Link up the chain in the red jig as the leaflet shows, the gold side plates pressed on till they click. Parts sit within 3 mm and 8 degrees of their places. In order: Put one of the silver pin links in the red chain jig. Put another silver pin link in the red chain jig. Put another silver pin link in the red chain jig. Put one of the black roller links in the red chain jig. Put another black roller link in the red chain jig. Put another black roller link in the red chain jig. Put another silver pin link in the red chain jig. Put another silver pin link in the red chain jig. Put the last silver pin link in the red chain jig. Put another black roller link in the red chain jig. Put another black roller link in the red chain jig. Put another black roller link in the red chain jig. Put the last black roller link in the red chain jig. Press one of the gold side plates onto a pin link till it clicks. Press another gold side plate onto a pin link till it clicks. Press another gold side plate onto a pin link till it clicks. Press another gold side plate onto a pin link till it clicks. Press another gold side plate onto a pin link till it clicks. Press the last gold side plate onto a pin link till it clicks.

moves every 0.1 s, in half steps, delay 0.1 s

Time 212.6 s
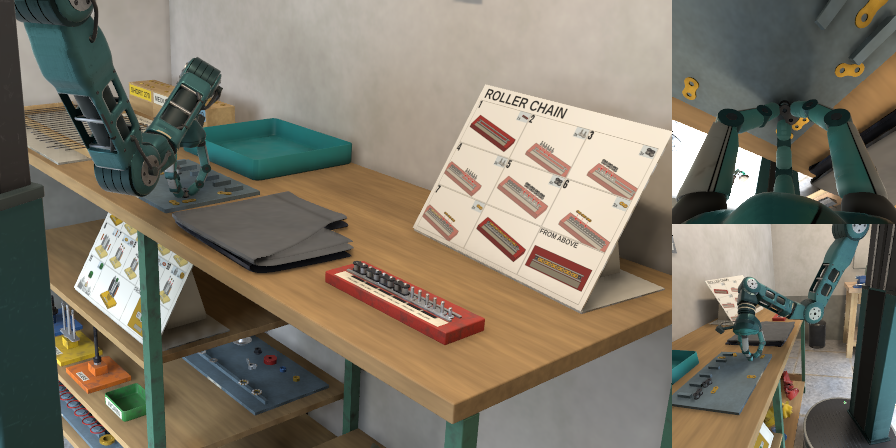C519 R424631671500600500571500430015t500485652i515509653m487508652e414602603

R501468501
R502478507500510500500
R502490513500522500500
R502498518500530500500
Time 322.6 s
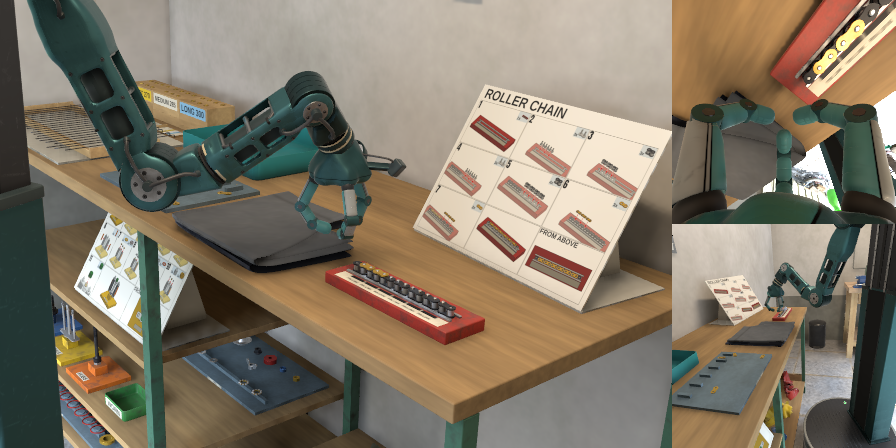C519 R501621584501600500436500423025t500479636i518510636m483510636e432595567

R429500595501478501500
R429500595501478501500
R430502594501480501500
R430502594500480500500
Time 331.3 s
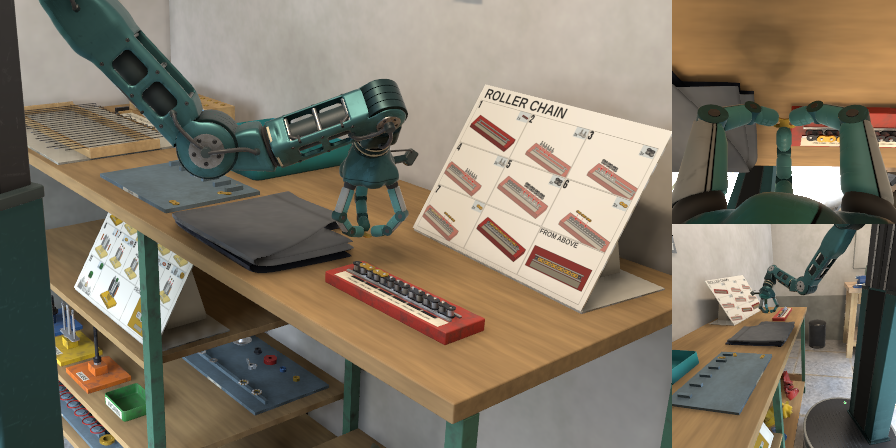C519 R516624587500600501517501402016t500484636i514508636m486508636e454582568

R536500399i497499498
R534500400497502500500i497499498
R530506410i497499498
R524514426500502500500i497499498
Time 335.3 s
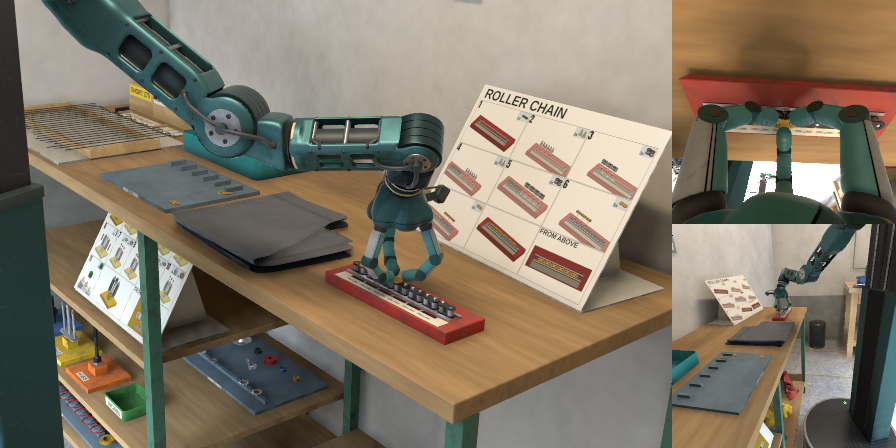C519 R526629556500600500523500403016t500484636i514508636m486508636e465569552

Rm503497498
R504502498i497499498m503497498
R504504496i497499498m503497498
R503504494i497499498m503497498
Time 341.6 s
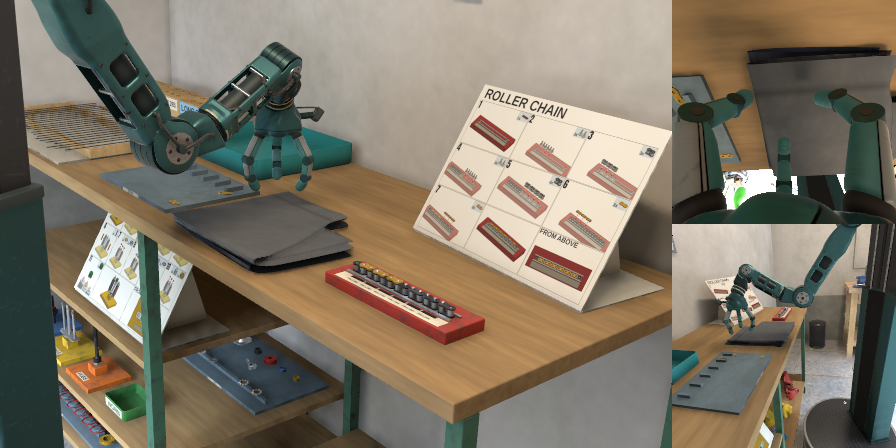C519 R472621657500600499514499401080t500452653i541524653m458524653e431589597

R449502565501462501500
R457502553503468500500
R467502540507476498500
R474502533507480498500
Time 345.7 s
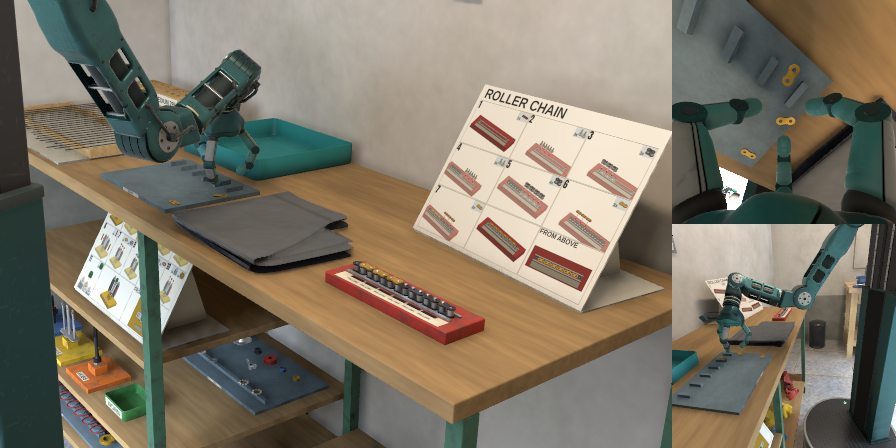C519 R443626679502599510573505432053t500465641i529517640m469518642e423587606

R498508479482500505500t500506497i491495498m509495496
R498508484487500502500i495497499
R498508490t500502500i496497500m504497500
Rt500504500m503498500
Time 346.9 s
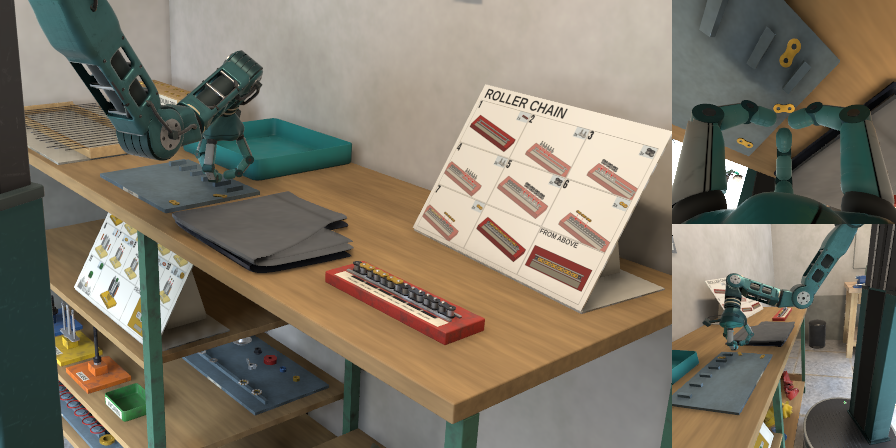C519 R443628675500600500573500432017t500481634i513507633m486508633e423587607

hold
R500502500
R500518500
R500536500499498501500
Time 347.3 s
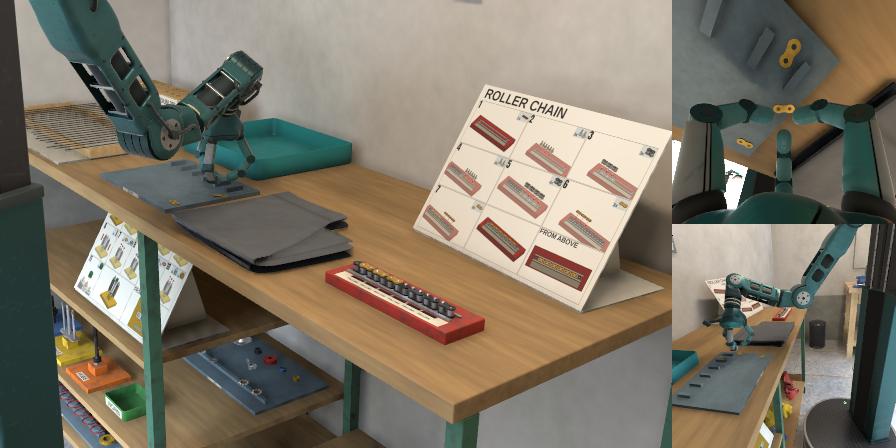C519 R443629675500600500573500432025t500479637i518510636m482510636e423587607

R500540500
R500532500
R500520500
hold
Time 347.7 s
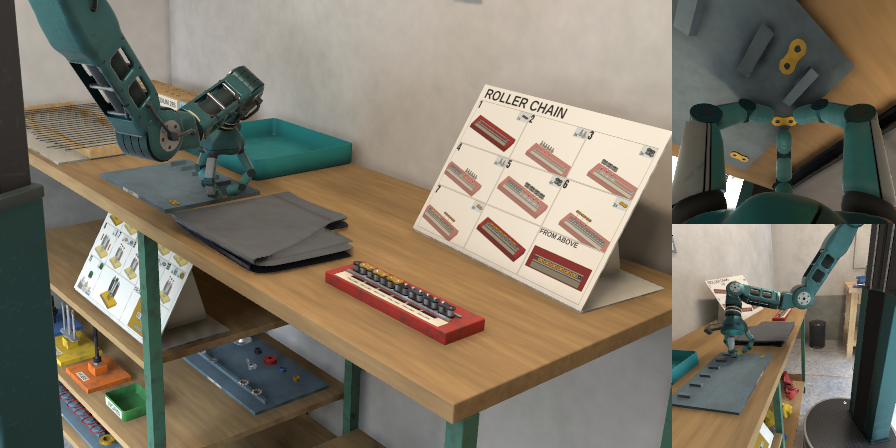C519 R443636675500600499574500432026t500478637i518510636m482511636e423587607

R500502500
Rt500503500i498499500m502499500
Rt500506500i496498500m504498500
hold
R500502500t500504500i496498500m504498500
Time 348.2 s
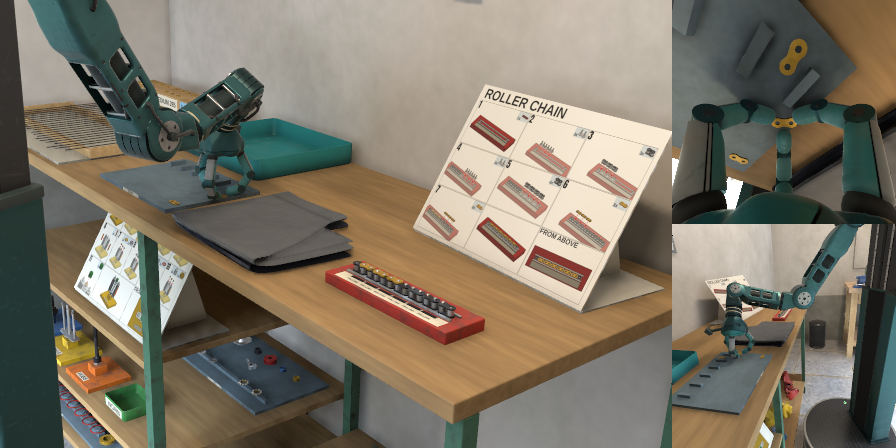C519 R443636675500600500574500432022t500481636i517510636m483510636e423587606

Rt500503500i496498500m504498500
Rt500503500i496498500m504498500
Rt500499500i499500500m501500500
Rt500501499i498499498m503498498
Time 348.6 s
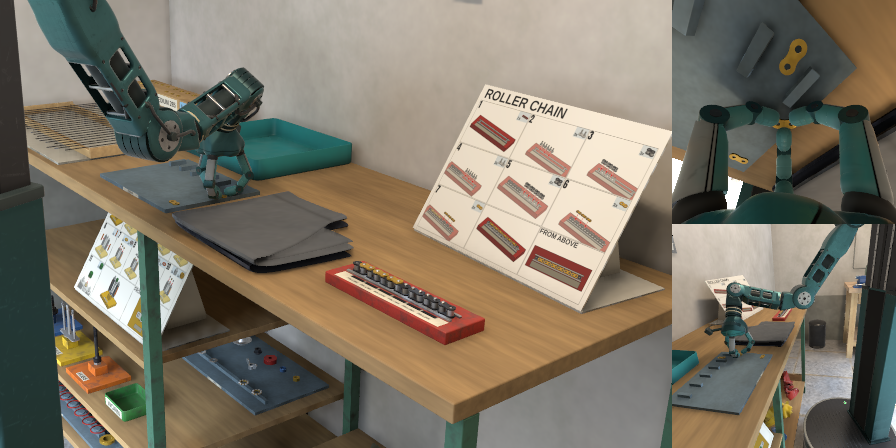C519 R443636675500600500574500432015t500485637i513508637m485508637e423587607

R500498500
R500488500t500501499
R501478499
R507470496
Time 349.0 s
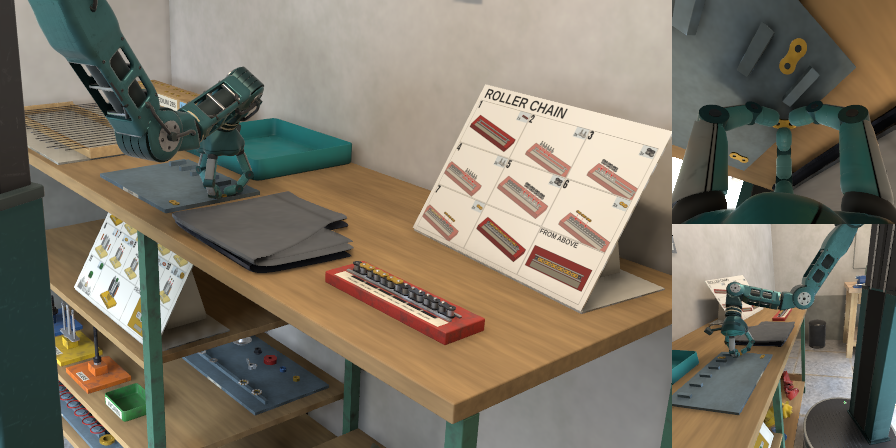C519 R443636675500600499574500432015t500485636i513508636m485508637e423587607

R526450484500504500500
R550436470500508500500
R578454456500512500500
R595484444500514500500
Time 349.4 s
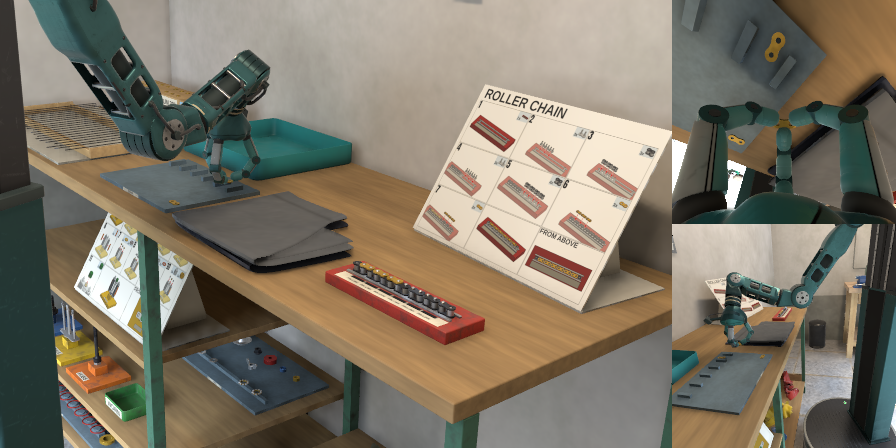C519 R448626672500600500572500430015t500485636i513508636m485508637e426586606

R600500438500514500500
R599500437500512500500
R596500437500512500500
R593500434499514499500
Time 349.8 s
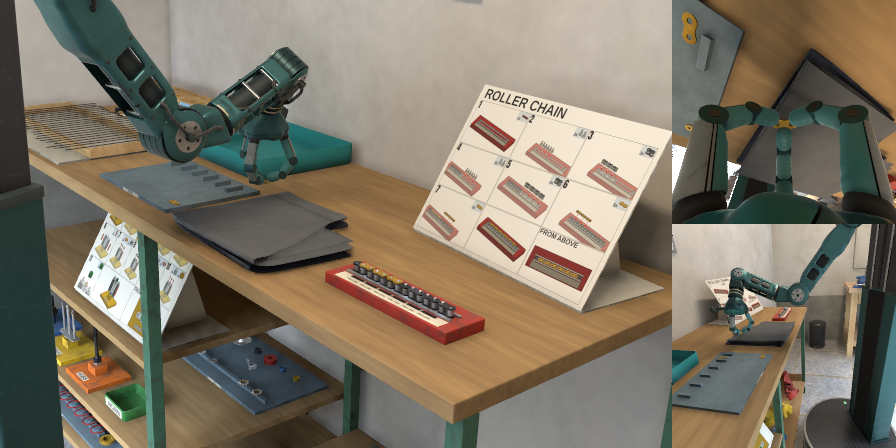C519 R468624659500600501565501424015t500485636i513508636m485508637e435585601

R590500431499514499500
R587500429499514499500
R582500426500514500500
R576500423500514500500
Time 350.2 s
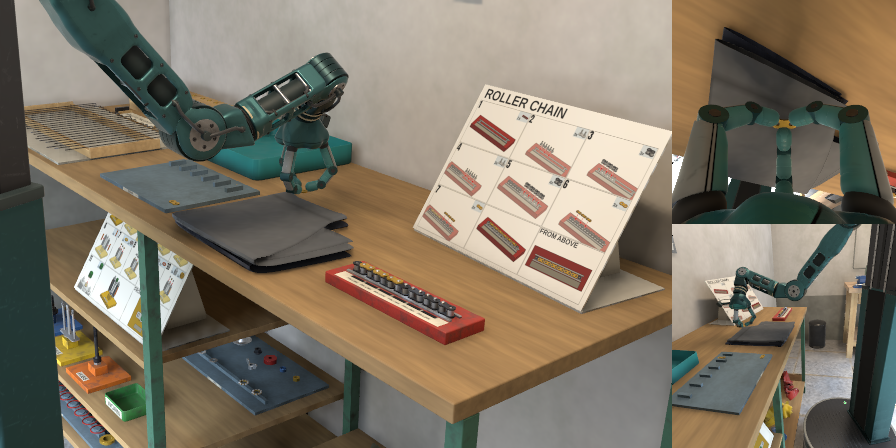C519 R487624645500600500557500418015t500485636i513508636m485508637e444583595

R573498420499512499500
R570500418499512499500
R566500414499514499500
R560500411500514500500
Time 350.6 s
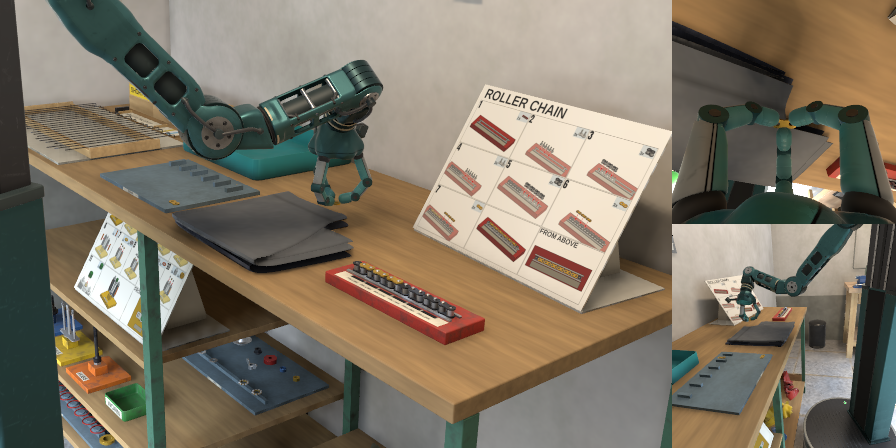C519 R503624629500600500549500413015t500485636i513508636m485508637e452580588

R554500408500514500500
R550500404499514499500
R546500400499514499500
R541498399499514499500i498499499
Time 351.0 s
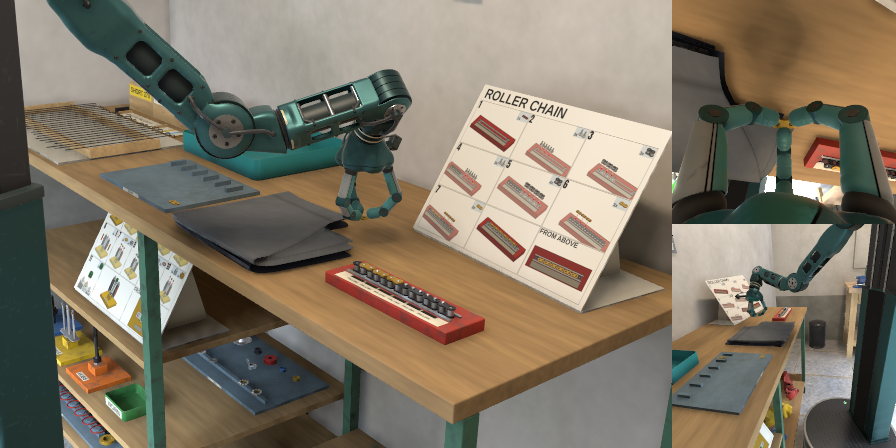C519 R515624609500600500539501408015t500485636i513508636m485508637e458577579

R537498394500512500500
R534500392499512501500
R533500390497514500500
R528500389499514499500
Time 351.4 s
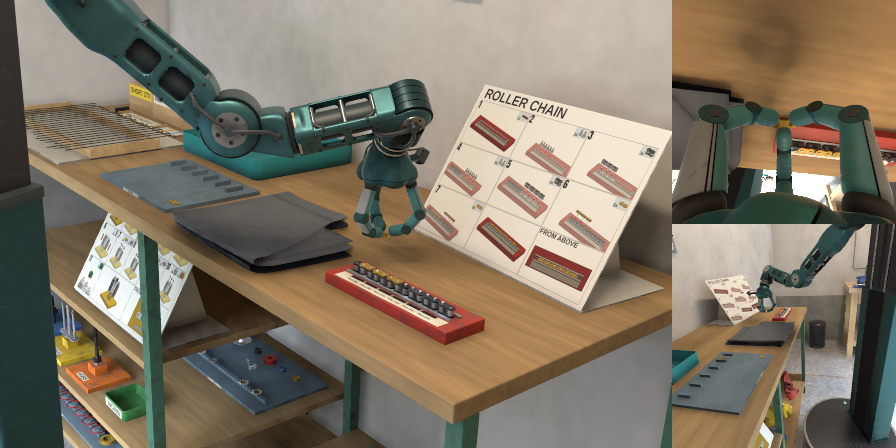C519 R523624587499600500531501405015t500485636i513508636m485508637e463573568

R526498386500514500500
R523500386500514500500m503498497
R519508399499512499500
R515514418499510499500
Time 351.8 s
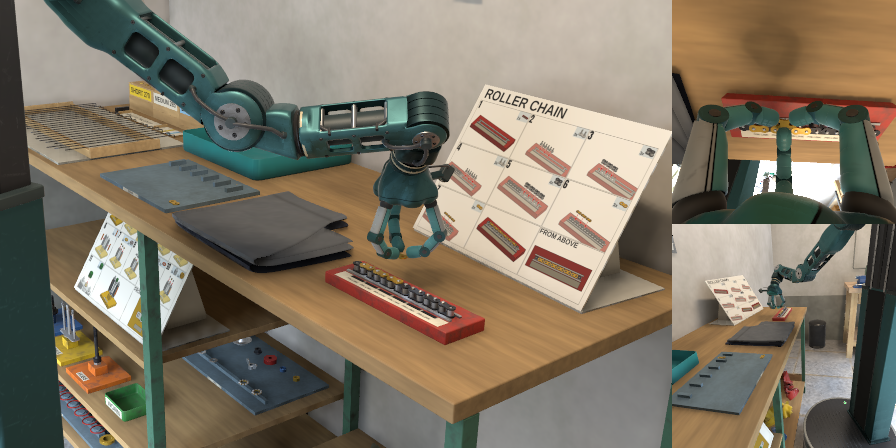C519 R529624563499600500521501402016t500485636i513508636m485508637e467567555

R511512445
R506508467500504500500
R502504486
hold
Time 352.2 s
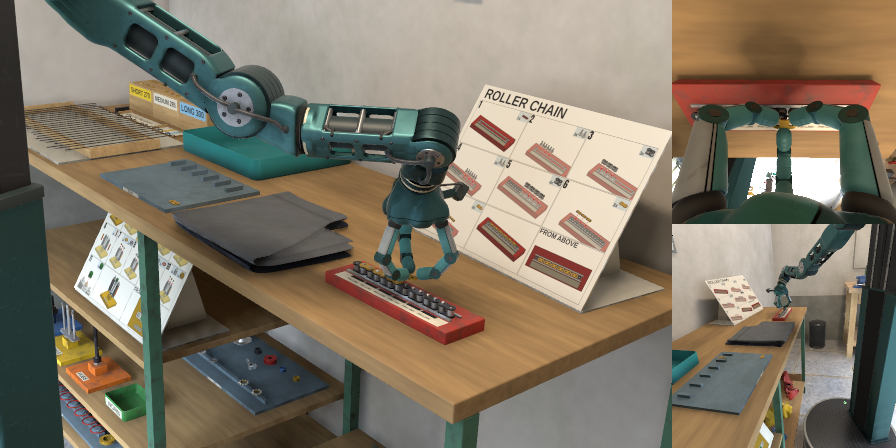C519 R531626550500600500516500401016t500485636i513508636m485508636e470561548

R500500500499500499500
hold
hold
hold
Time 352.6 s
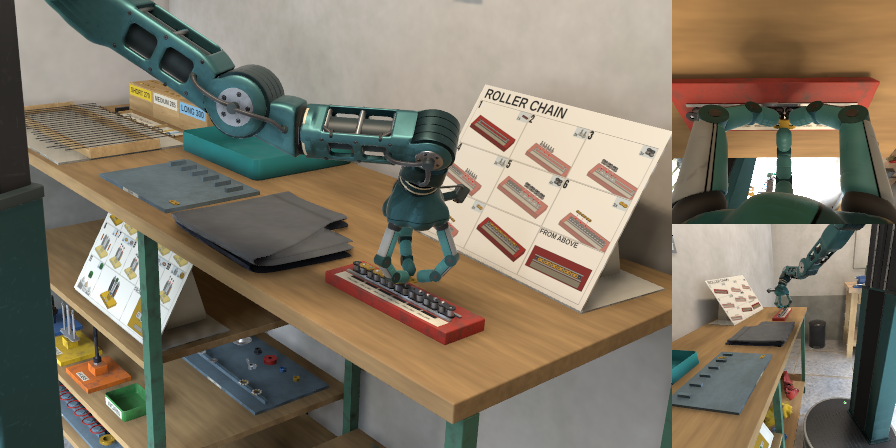C519 R531627550500600500515500401016t500485636i513508636m485508636e470561548

hold
R501506501500498500500
R501510501500494500500
R501510501
R500508500
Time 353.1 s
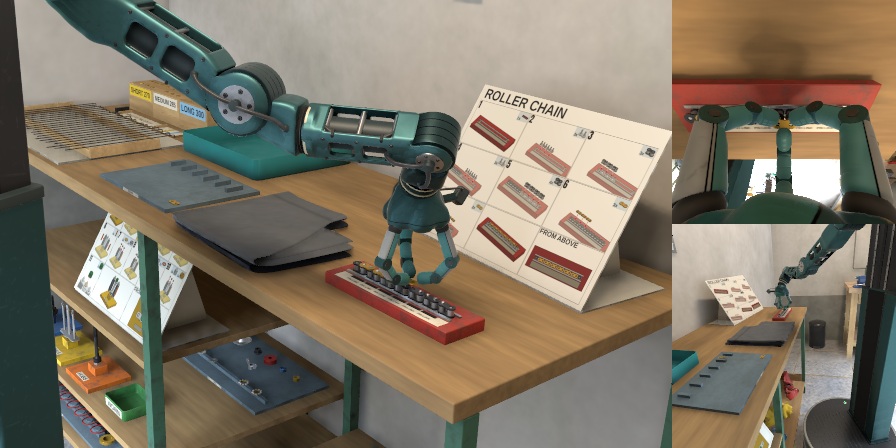C519 R531628550500600500517500401016t500485636i513508636m485508636e471560548

hold
R500504500
hold
R500502500
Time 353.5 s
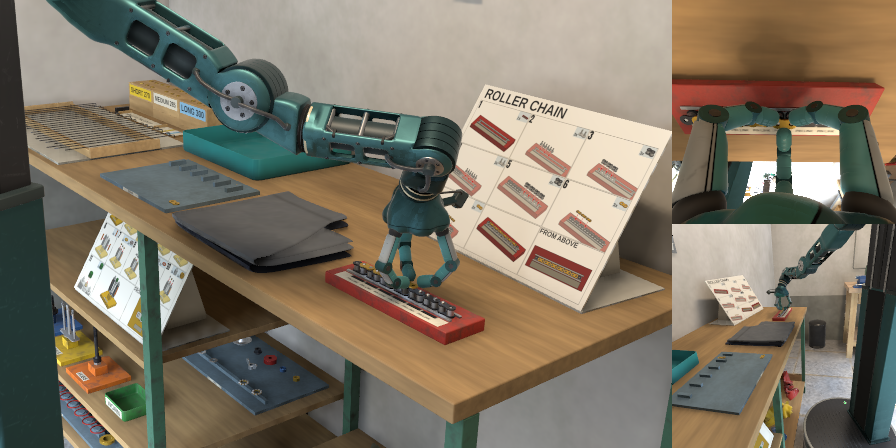C519 R531629550500600500518500402016t500485636i513508636m485508636e472559548

R500502500
hold
hold
hold
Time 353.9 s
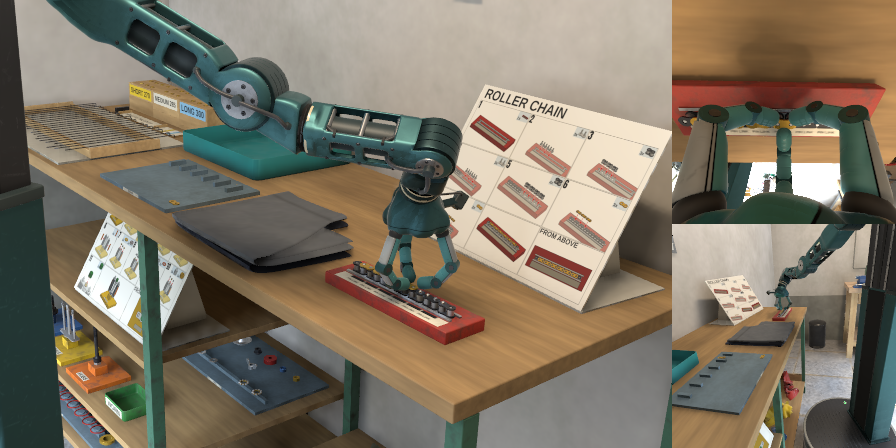C519 R531629550500600500518500402016t500485636i513508636m485508636e472558548

hold
R500504500m503499499
R500506500
R500508500
R500510500
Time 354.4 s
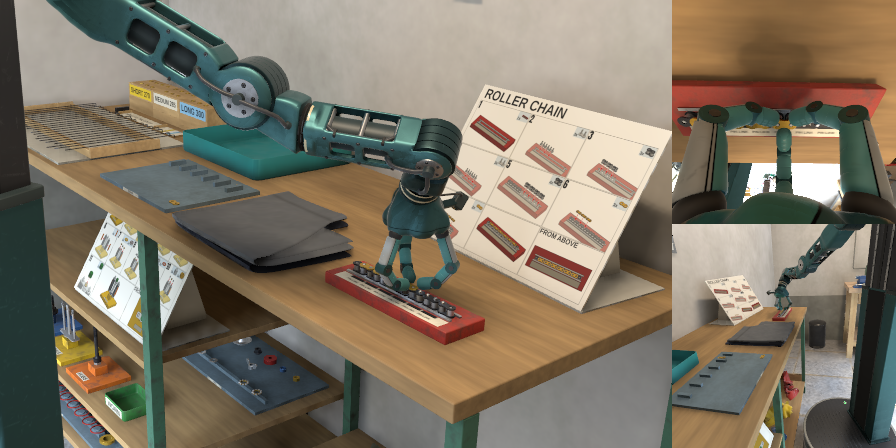C519 R531630550500600500518500402015t500485636i513508636m485508636e472558548

Ri498499499
hold
R500504500
R500502500
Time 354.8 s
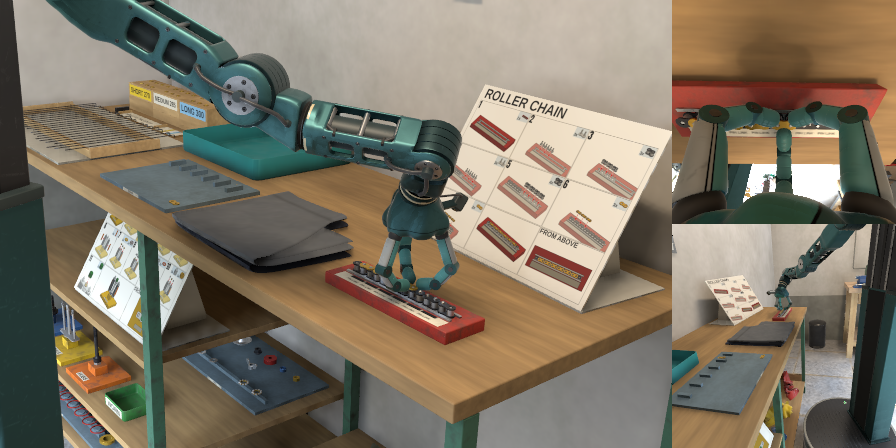C519 R531630550500600500518500402014t500485635i512507635m486508635e472557548

hold
hold
hold
R499502501
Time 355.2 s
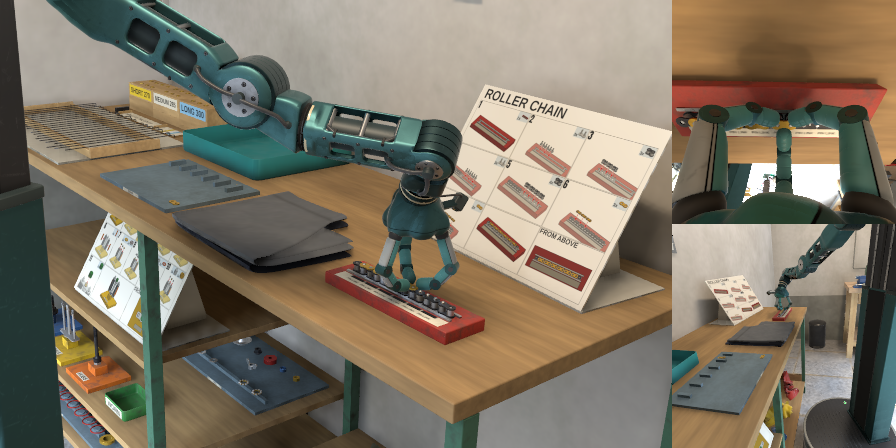C519 R531630550500600500518500402014t500485635i512507636m486508636e472558548

R497502500
hold
R497502497
R500502500
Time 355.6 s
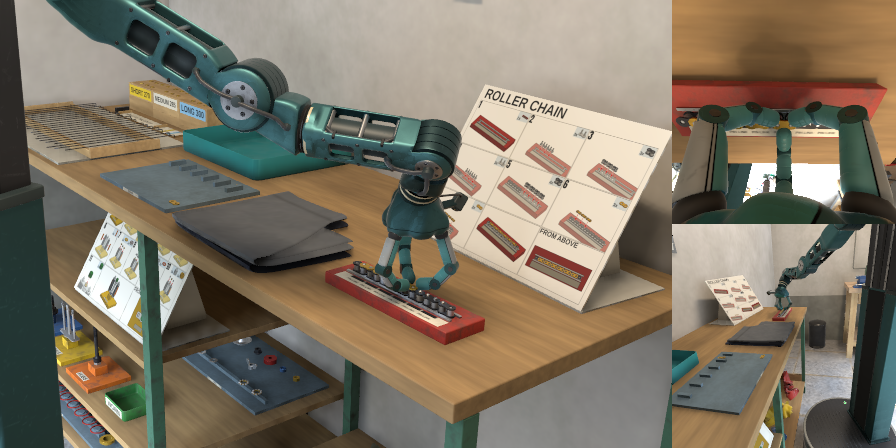C519 R531630550500600500518500402014t500485636i512507636m486508636e472559548

R501502501
R504502504
hold
R501502501m503498499
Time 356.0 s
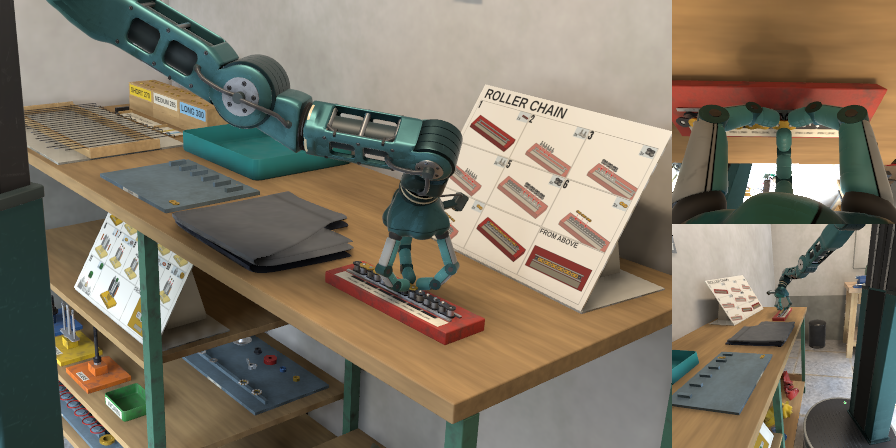C519 R532630550500600500518500402014t500485636i512507636m486508636e472557548

R499502501
R499506501
R500508500
R500508500
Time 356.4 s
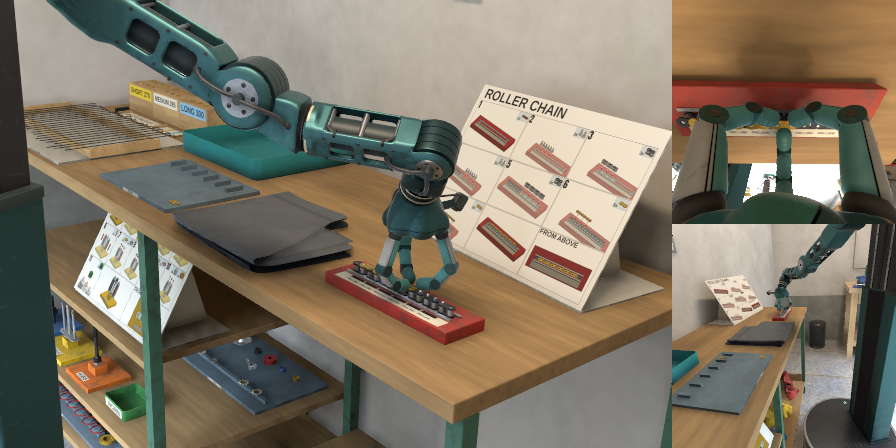C519 R531630550500600500518500402014t500485635i512507635m486508636e472558548

hold
R500504500
R500502500
hold
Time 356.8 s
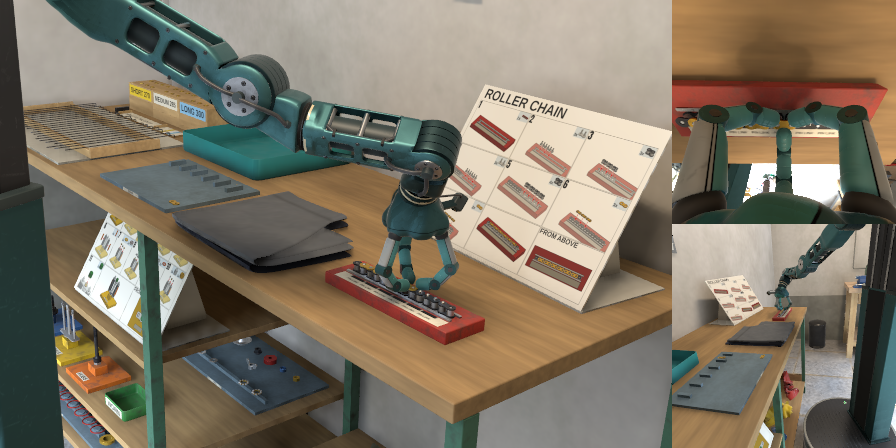C519 R531630550500600500518500402013t500486635i512507635m486508635e472557548

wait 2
Rm502499499
Rt500497501i502501500m499500500
Rt500493501i506503501m496502501
Rt500492502i507504501m494503501
R501500501t500491502i508505502m493504502
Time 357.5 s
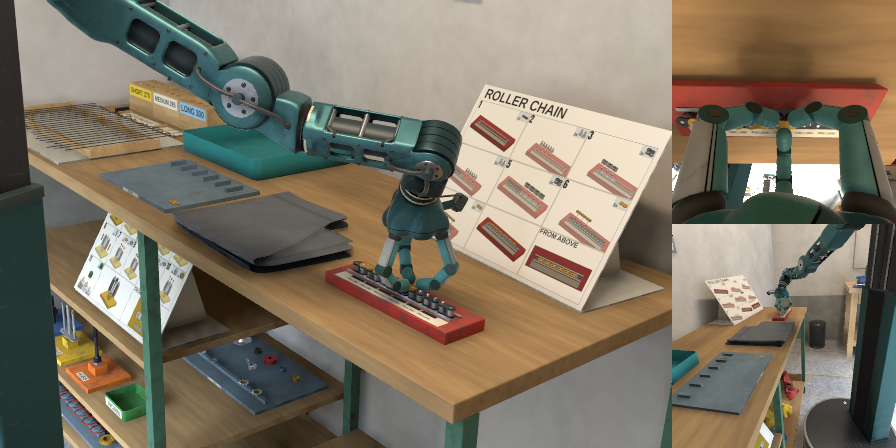C519 R531630550500600500518500402014t500485635i513507635m486508635e472558548

Rt500496500m493504502
Ri502501500m494504502
Rt500501500
R499496499m500500501
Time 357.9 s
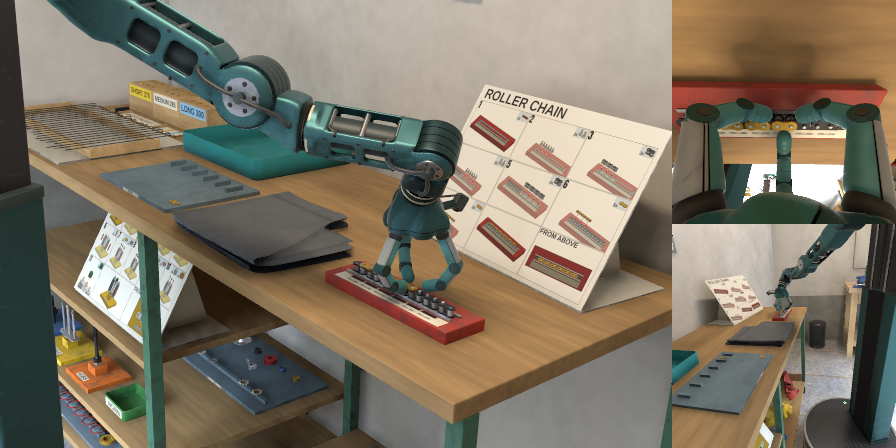C519 R531630550500600500518500402031t500476636i520512637m480512636e472558548

R500484500m502499500
R500474500
R499466501
R499468501
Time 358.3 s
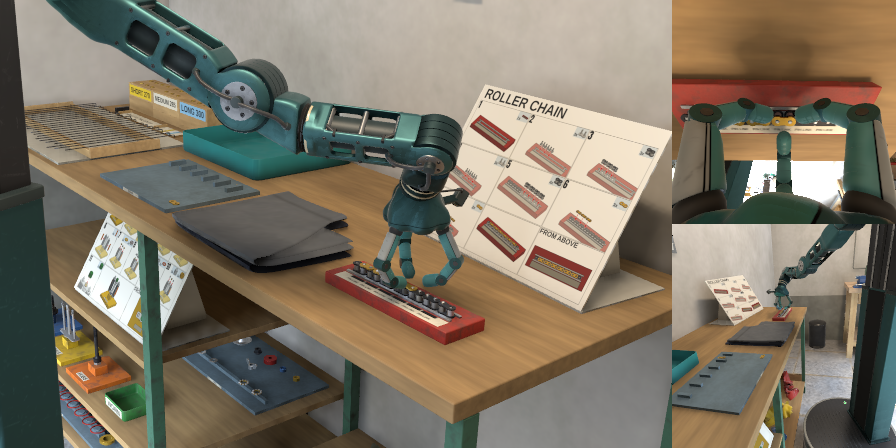C519 R532627550500600500518500402030t500477637i520511636m480512637e471559548

R499480501
hold
hold
hold
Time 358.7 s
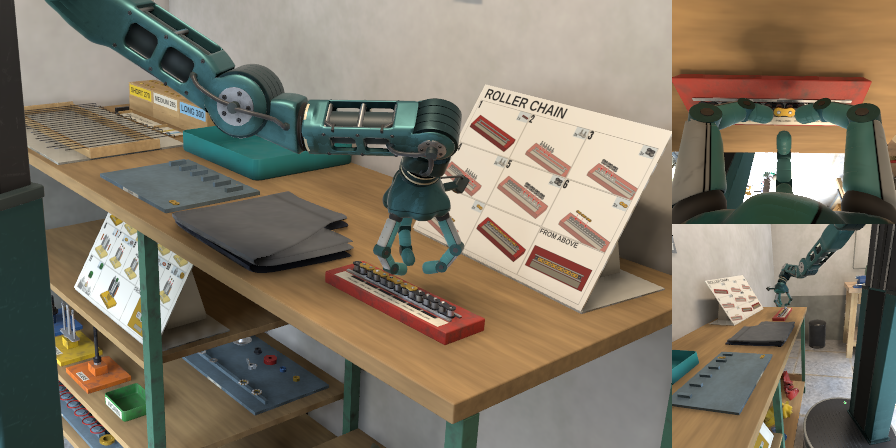C519 R531623550500600500518500402029t500477637i520511636m480511637e470561548

hold
R495494526500498500500t500495500i504502500m496502500
R489490555500494500500t500490500i509505501m491505500
R482490585500490500500t500487505i513508508m487508508
R480492602500490500500t500483515i515509515m488507513
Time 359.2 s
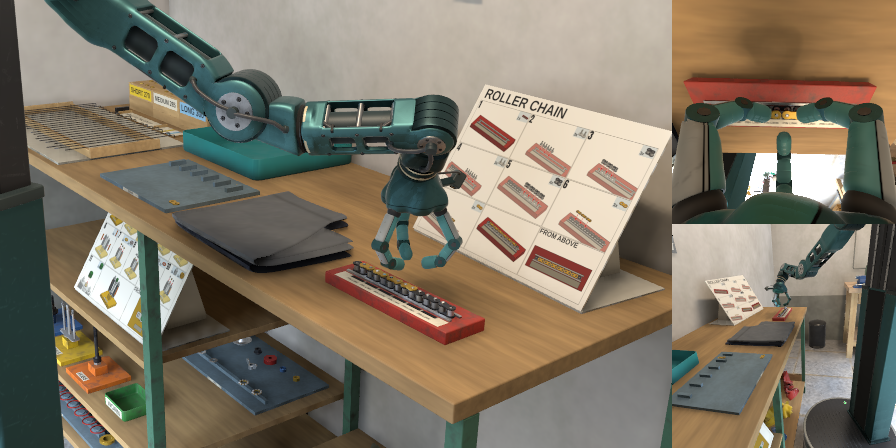C519 R530622555500600500520500402037t500473637i523513636m477513637e469564551

R476494610500490500500t500483515i512507513m486508514
R474496608500490500500i510506509m490506509
R471498605501488501500
R471498605501488501500t500497500
